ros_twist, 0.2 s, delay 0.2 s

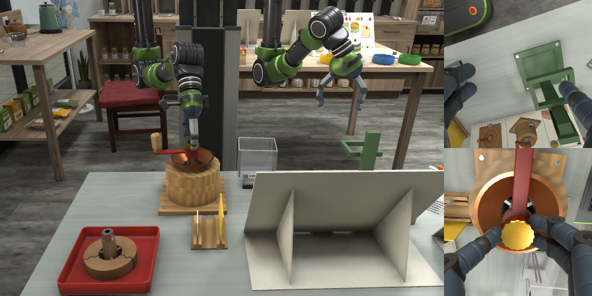R 458 -57 919, 0 1 -100, -99 -14 0, 26, tips 0 -24 145, 12 20 146, -12 19 146. L 364 381 999, 0 -1 -100, 40 92 -1, 92, tips 0 55 146, 12 -54 147, -12 -54 147. Base. Camera 1419 -36 1356, -90 6 -43, 6 100 1

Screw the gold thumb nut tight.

right_twist: {linear: {x: 0.000, y: 0.000, z: 0.000}, angular: {x: 0.00, y: 0.01, z: -0.96}}
right_gripper: {position: 0.012}
right_thumb: {thumb_x: 0.000, thumb_y: 0.000, thumb_z: 0.000}
right_index: {index_x: 0.000, index_y: 0.000, index_z: 0.000}
right_middle: {middle_x: 0.000, middle_y: 0.000, middle_z: 0.000}
left_twist: {linear: {x: 0.000, y: 0.000, z: 0.000}, angular: {x: 0.00, y: 0.00, z: 0.00}}
left_gripper: {position: 0.092}
left_thumb: {thumb_x: 0.000, thumb_y: 0.000, thumb_z: 0.000}
left_index: {index_x: 0.000, index_y: 0.000, index_z: 0.000}
left_middle: {middle_x: 0.000, middle_y: 0.000, middle_z: 0.000}
cmd_vel: {linear: {x: 0.000, y: 0.000}, angular: {z: 0.00}}
